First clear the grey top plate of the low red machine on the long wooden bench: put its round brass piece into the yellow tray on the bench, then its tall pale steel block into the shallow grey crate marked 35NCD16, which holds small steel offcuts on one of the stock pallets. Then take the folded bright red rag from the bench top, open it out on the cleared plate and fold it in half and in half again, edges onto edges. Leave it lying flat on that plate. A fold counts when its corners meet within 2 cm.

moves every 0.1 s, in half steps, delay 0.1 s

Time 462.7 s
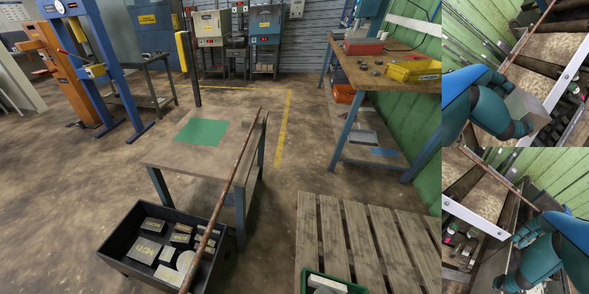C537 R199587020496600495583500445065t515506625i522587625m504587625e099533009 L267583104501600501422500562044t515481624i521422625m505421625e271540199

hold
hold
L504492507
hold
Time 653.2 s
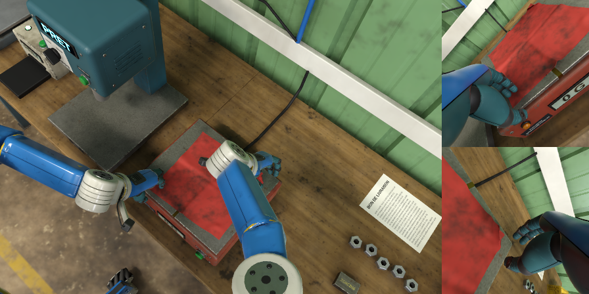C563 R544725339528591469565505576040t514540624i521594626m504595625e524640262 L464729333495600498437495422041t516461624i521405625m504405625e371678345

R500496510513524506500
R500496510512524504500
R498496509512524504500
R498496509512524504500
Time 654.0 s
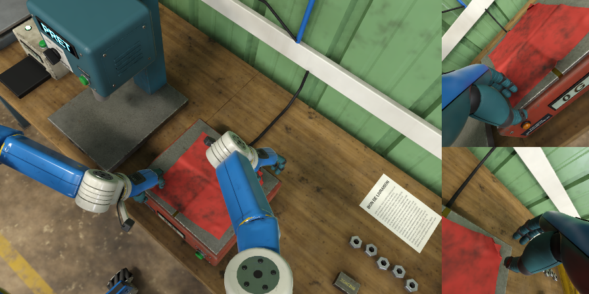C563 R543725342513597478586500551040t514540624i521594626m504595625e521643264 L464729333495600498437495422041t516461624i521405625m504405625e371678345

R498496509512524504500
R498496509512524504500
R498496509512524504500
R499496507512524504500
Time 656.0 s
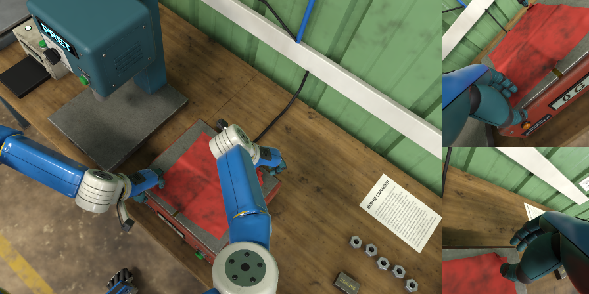C563 R542727346501600494598500519033t515527624i521576625m504575625e516647267 L464729333495600498437495422041t516461624i521405625m504405625e371678345

R501516498t501505499i500499499m500501499
R498516499t500498500i500499500m500499500
R500516497t500501500i500495500m500495500
R500514497t500504499i500494499m500495499
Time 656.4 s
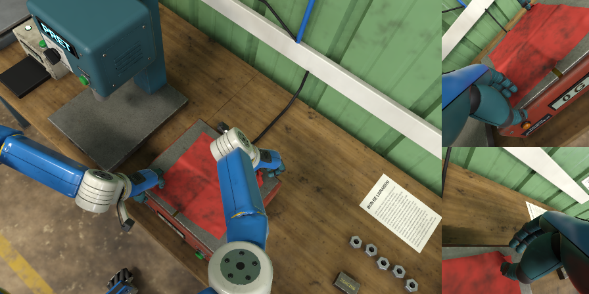C563 R543731346501600494598500519028t515529623i521571625m504572625e515649268 L464729333495600498437495422041t516461624i521405625m504405625e371678345

R500510497t501506499i500494499m500496499
Rt500498500i500501500m500500501
Rt500499500i500500501m500500501
Rt500497501i500502501m500501501
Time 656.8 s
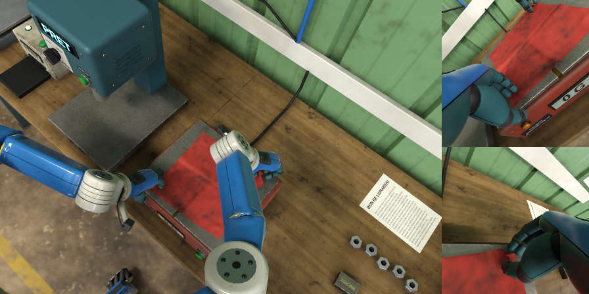C563 R543734346501600494598500518020t516531623i521565624m504567625e513651268 L464729333495600498437495422041t516461624i521405625m504405625e371678345

Rt500502500i500498500m500499499
Rt500497501i499500500m500499500
Rt500501500i500497500m500498500
Rt500502501i500496500m500496500
Ri500496500m500495500
Rt500503500i500495500m500495500
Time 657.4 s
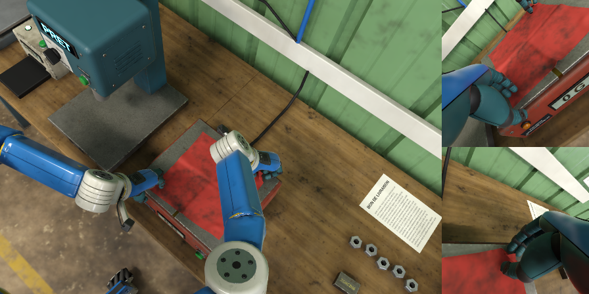C563 R543734346501600494598500519019t515530624i521563625m504565625e513651268 L464729333495600498437495422041t516461624i521405625m504405625e371678345

Rt500504500i500496500m500495500
Rt500504500i500495500m500495500
Rt500504500i500495500m500495500
Rt499504500i500495500m500495500
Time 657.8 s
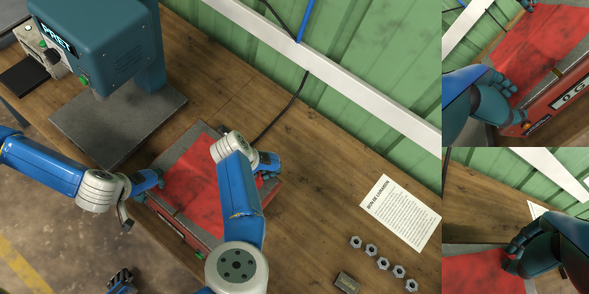C563 R543734346501600494598500519009t516534624i521558625m504559625e513651268 L464729333495600498437495422041t516461624i521405625m504405625e371678345

Rt499504500i500495500m500495500
Rt500504500i500495500m500495500
Rt500505500i500494500m500495500
Rt500505500i500494499m500495500
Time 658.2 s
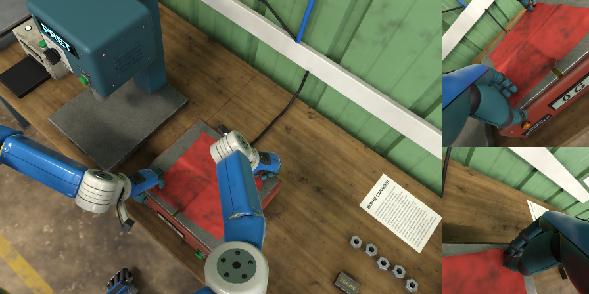C563 R543734346501600494598500519000t515538625i521553626m504553625e513651268 L464729333495600498437495422041t516461624i521405625m504405625e371678345

Rt500506500i500494498m500494500
Rt500505499i500496499m500499500
Rt501509497i499493497m500498498
Rt502513495i498490496m501497497
Rt502514495
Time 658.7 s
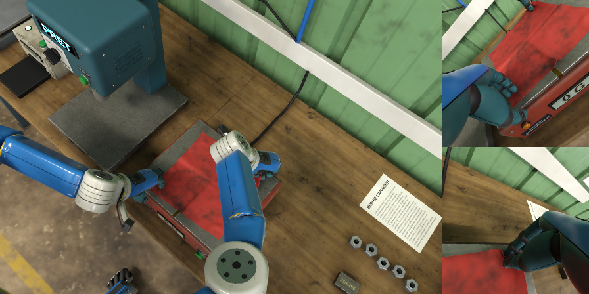C563 R543734346501600494598500519000t514539625i522551626m504549625e514651268 L464729333495600498437495422041t516461624i521405625m504405625e371678345

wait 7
R501498498t501511497i499492497m500497499
R504498498t501510497
R507498498t501508498i500493498m500498500
R510496497i500494498m500498499
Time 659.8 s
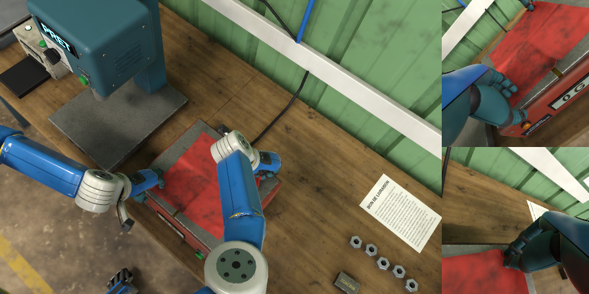C563 R543734346501600494598500519000t514539625i521551626m504549625e513651268 L464729333495600498437495422041t516461624i521405625m504405625e371678345

R512496497t501507498
R514496498m500499499
R514496498t501507498i499495498
R511496499
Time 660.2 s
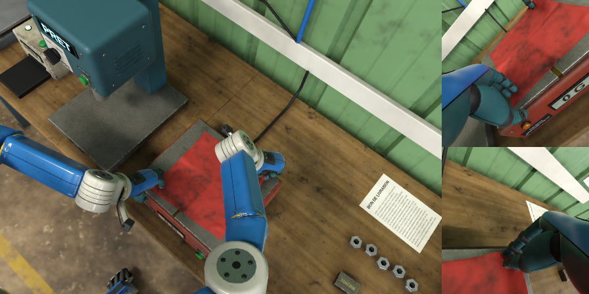C563 R546733346501600494598500518000t514538625i522551626m504549625e513651268 L464729333495600498437495422041t516461624i521405625m504405625e371678345

R511496499
R512498497t501506498
R512498497
R512498497
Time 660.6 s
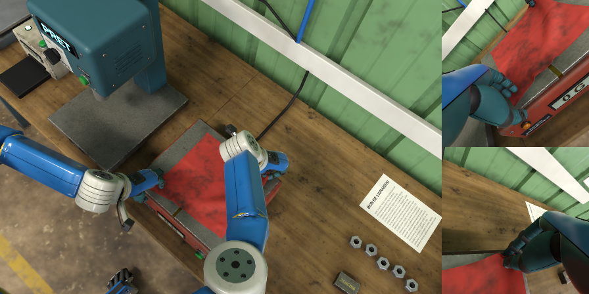C563 R548733346501600494598500519000t514538625i522551626m504549625e513651268 L464729333495600498437495422041t516461624i521405625m504405625e371678345

R512496497
R512498497
R512498497
R512498497
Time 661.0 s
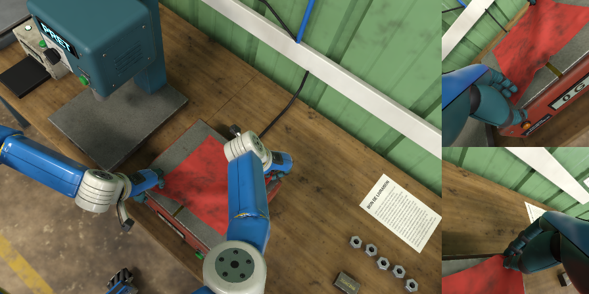C563 R551733346501600494598500519000t514538625i522551626m504549625e513651269 L464729333495600498437495422041t516461624i521405625m504405625e371678345

R510498497
R507498498
hold
hold
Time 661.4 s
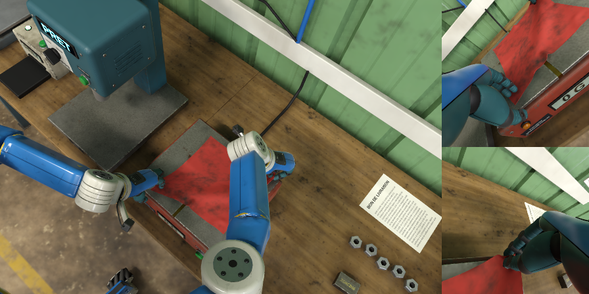C563 R552733346501600494598500518000t514538625i522550626m504549625e512652269 L464729333495600498437495422041t516461624i521405625m504404625e371678345

hold
Rt501510497i499493498m500498499
R498498496t502514496i499491497m500497499
R494498495
R490498497
R487498497
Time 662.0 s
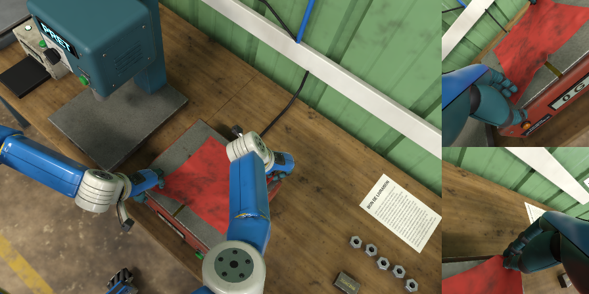C563 R552733346501600494598500519000t515538625i522550625m504548625e513652269 L464729333496600498437495422041t516461624i521405625m504404625e371678345

R487498497
R488498498
R488498498
R490498497
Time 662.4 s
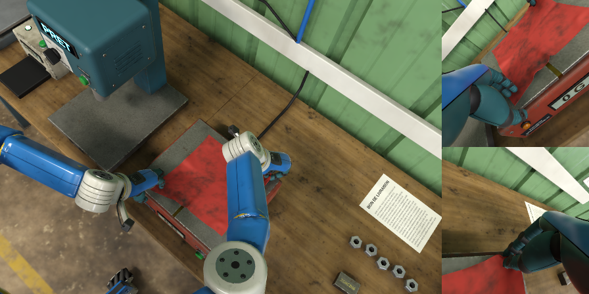C563 R549734346501600494598500518000t515538625i522550625m504548625e513651268 L464729333495600498437495422041t516461624i521405625m504404625e371678345

R494498498
R497498498
hold
hold
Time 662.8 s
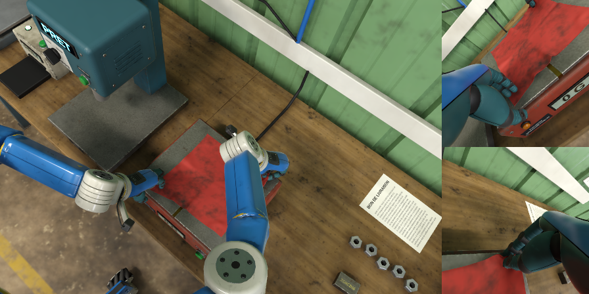C563 R548734346501600494598500519000t515538625i522550625m504548625e513651268 L464729333495600498437495422041t516461624i521405625m504404625e371678345

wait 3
Rt500499499i500502500m500503500
hold
Ri500503501
Rt501502499i500503501m501503500
hold
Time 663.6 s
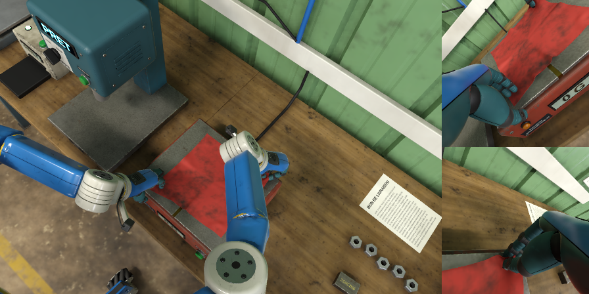C563 R548734346501600494598500519000t514536625i522549625m504551625e513651268 L464729333495600498437495422041t516461624i521405625m504404625e371678345

Ri499502501m501503500
Rt500501500i499502501m500503500
hold
Ri499502501m500503500
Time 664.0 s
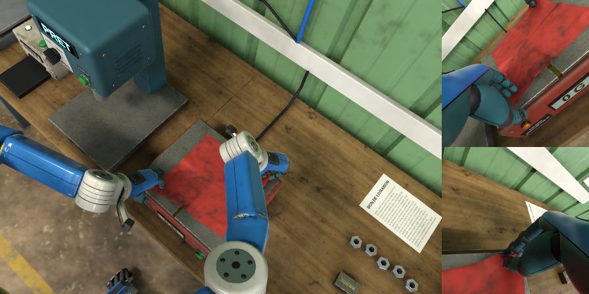C563 R548734346501600494598500519001t515537624i521552626m505554625e513651268 L464729333495600498437495422041t516461624i521405625m504404625e371678345

Ri499502501
Ri499502501m500503500
Ri499502501
Ri500502501m500503500
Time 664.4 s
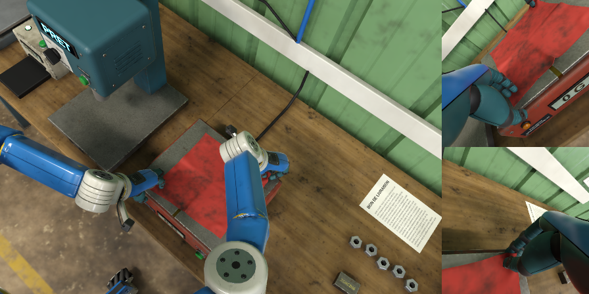C563 R548734346501600494598500519004t515537625i520556627m505558625e513651268 L464729333495600498437495422041t516461624i521405625m504404625e371678345

Ri500502501
R501498498i500502501m500503500
R502498497i500502501m500503500
R505498497i500502500m500503500
R512498497i500502500m500503500
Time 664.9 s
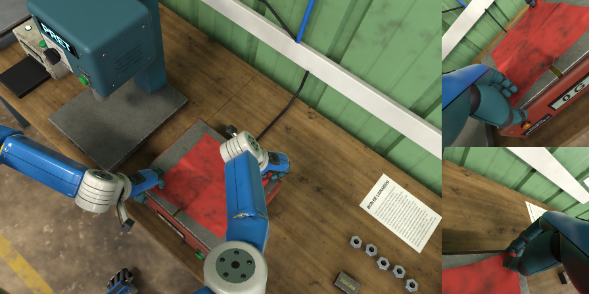C563 R548734346501600494598500519007t515537625i520558628m505561625e513651268 L464729333495600498437495422041t516461624i521405625m504404625e371678345

R514498498m500504501
R514498498i500502501m500504501
R514498498i500502500m500504500
R517498498i500502500m500504500
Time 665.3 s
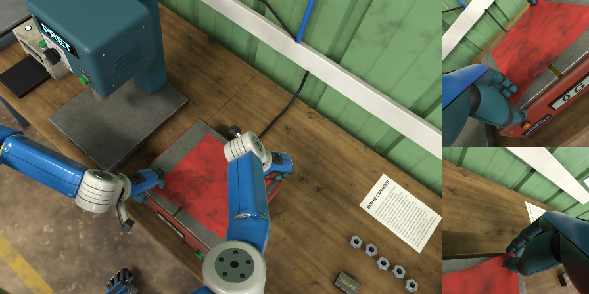C563 R551734346501600494598500519011t515537625i520561628m505566626e513652269 L464729333495600498437495422041t516461624i521405625m504404625e371678345

R515498497i500502500m500504500
R515498497i500502500m500504501 L498504499
R515496497i500502500m500504501
R512494497i500502500m500504500
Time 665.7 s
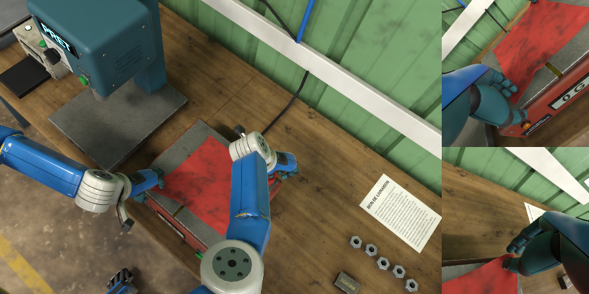C563 R554734346501600494598500519016t515535625i520563628m505571626e512652269 L464729333496600498437495422041t516461624i521405625m504404625e371678345

R510490497i500502500m500504500
R507484498i500502500m500504500
R504480498i500502500m500504500
R504480498i500502500m500504500
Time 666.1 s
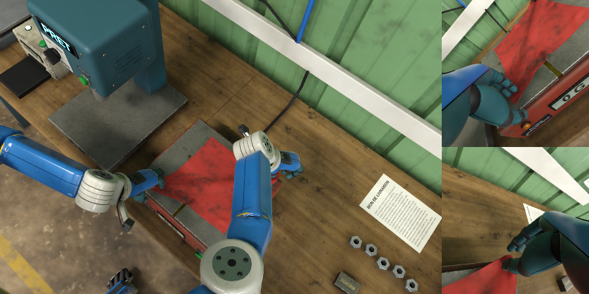C563 R556732346501600494598500519021t515534625i520565628m505576626e512652269 L464729333496600498437495422041t516461624i521405625m505404625e371678345

R504482498i500502500m500504500
R504482495i500502500m500504500
R504482495t500504499i500502500m500504500
R505482497i500502500m500504500
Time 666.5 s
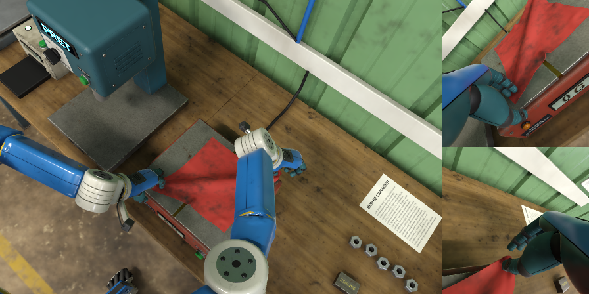C563 R556729346501600494598500519025t514534626i520568628m505581626e514650268 L464729333496600498437495422041t516461624i521405625m505404625e371678345

R504484498t500504499i500502500m500504500
R502486497t500504499i500502500m499504500
Rt500504499i500502500m499504500
R502494497i500502500m500504500
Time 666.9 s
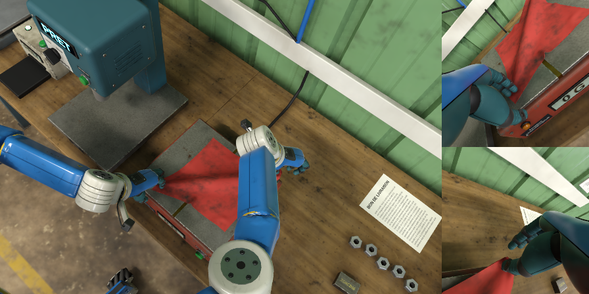C563 R557727346501600494598500518030t514533626i520570628m504586626e515648268 L464729333496600498437495422041t516461624i521405625m505403625e371678345

Ri500502500m500504500
Ri500502500m500504499
Ri500502500m500503499
Rt500504499i500502500m500504499
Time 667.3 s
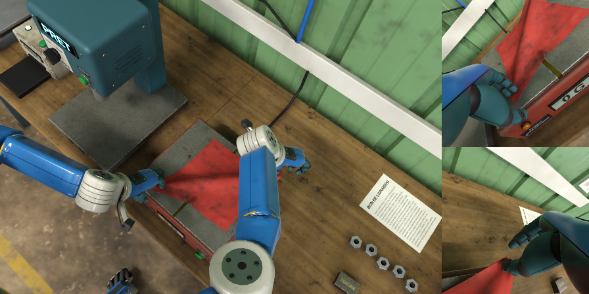C563 R557726346501600494598500518034t514532626i520573628m504591626e515648268 L464729333496600498437495422042t516461624i521405625m505403625e371678345

R498498499i500502500
R495500496i500502500
R490504497i500502500
R485506496i500502500
